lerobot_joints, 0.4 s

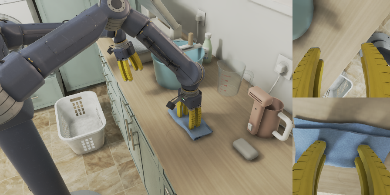R joints 106 -18 140 87 52 57 116, 641 -312 13, 0 0 -100, -6 -100 0, 62. L joints 69 24 -69 108 106 -113 56, 566 18 100, 16 -23 -96, -85 -53 -1, 78. Camera 161 -880 740, 36 69 -63, 86 -51 -7
{"right_j1.pos": 106.1, "right_j2.pos": -18.4, "right_j3.pos": 139.8, "right_j4.pos": 87.1, "right_j5.pos": 51.6, "right_j6.pos": 56.5, "right_j7.pos": 115.9, "right_grip.pos": 56, "left_j1.pos": 69.0, "left_j2.pos": 23.9, "left_j3.pos": -68.9, "left_j4.pos": 108.5, "left_j5.pos": 105.8, "left_j6.pos": -112.8, "left_j7.pos": 56.3, "left_grip.pos": 71}

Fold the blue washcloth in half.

{"right_j1.pos": 106.1, "right_j2.pos": -18.0, "right_j3.pos": 140.5, "right_j4.pos": 87.0, "right_j5.pos": 51.3, "right_j6.pos": 55.7, "right_j7.pos": 116.4, "right_grip.pos": 47, "left_j1.pos": 69.0, "left_j2.pos": 23.9, "left_j3.pos": -68.9, "left_j4.pos": 108.4, "left_j5.pos": 105.7, "left_j6.pos": -112.8, "left_j7.pos": 56.2, "left_grip.pos": 71}
